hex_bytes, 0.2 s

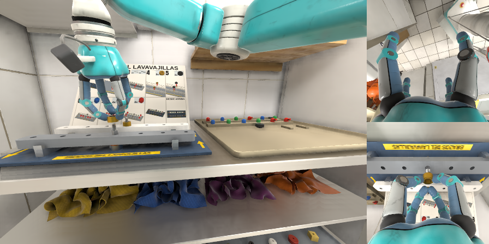R -155 34 272, -4 96 26, -79 -19 58, 15, tips 0 -20 122, 20 0 123, 0 9 118, -8 0 118. L -404 -1 -105, 0 100 0, 83 0 56, 126, tips 0 73 123, 73 0 123, 0 -73 123, -73 0 123. Base. Head -34 12. Camera 127, 0 20 98, 100 0 0

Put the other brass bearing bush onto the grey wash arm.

7FC7EC8677D8822810FFF800800800800800800800800800800800800800800800800800800000800800800800800800800800800800800800800800800800800
